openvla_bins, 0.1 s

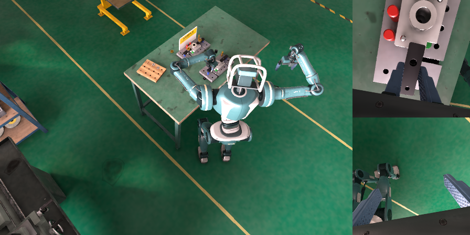R 816 -370 1748, 0 44 90, 100 -6 3, 110. L 297 -423 1968, 16 29 94, 70 64 -32, 26. Base. Camera 1668, 0 -44 -90

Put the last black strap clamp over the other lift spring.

128 128 128 128 128 128 255 128 129 129 128 128 128 4 128 128 128
